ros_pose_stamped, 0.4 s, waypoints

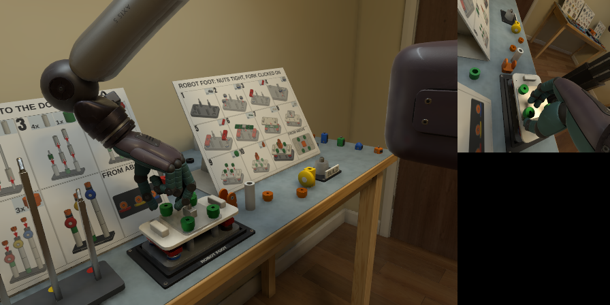R 493 161 84, 1 0 -100, -60 -80 -1, 28, tips 15 25 125, 24 68 125, 6 68 125, -10 40 66, -21 39 60. Base. Camera 52 398 329, 71 -63 -31, -68 -73 -6
pose: {position: {x: 0.4926, y: 0.1606, z: 0.0840}, orientation: {x: -0.949, y: 0.317, z: -0.004, w: 0.002}}
gripper: {position: 0.0281}
thumb: {thumb_x: 0.0146, thumb_y: 0.0249, thumb_z: 0.1247}
index: {index_x: 0.0239, index_y: 0.0682, index_z: 0.1251}
middle: {middle_x: 0.0059, middle_y: 0.0678, middle_z: 0.1253}
ring: {ring_x: -0.0098, ring_y: 0.0403, ring_z: 0.0661}
little: {little_x: -0.0214, little_y: 0.0387, little_z: 0.0595}
base: {forward: 0.0000, left: 0.0000, turn_left: 0.000}

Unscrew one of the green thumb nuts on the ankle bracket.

pose: {position: {x: 0.4935, y: 0.1617, z: 0.0777}, orientation: {x: -0.728, y: 0.685, z: -0.001, w: 0.000}}
gripper: {position: 0.0279}
thumb: {thumb_x: 0.0148, thumb_y: 0.0257, thumb_z: 0.1242}
index: {index_x: 0.0239, index_y: 0.0679, index_z: 0.1252}
middle: {middle_x: 0.0063, middle_y: 0.0684, middle_z: 0.1254}
ring: {ring_x: -0.0099, ring_y: 0.0404, ring_z: 0.0659}
little: {little_x: -0.0212, little_y: 0.0387, little_z: 0.0596}
